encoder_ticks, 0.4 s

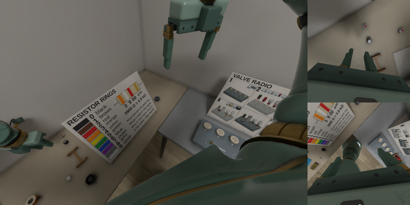R joints 130 54 -88 118 -107 135 -161, 341 -230 463, 0 0 -100, 0 -100 0, 110. L joints 91 60 -114 90 102 -66 42, 487 387 85, 11 -2 -99, -15 -99 0, 34. Torso joints 374. Base. Camera 124 -32 606, 58 -26 -77, -41 -91 0
3531,2659,1051,3388,832,3587,215,110,3080,2729,752,3073,3213,1299,2527,34,374,0,0,2048

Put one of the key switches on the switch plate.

3531,2659,1052,3389,833,3587,216,110,3015,2565,788,2828,3271,1318,2532,34,374,0,0,2048
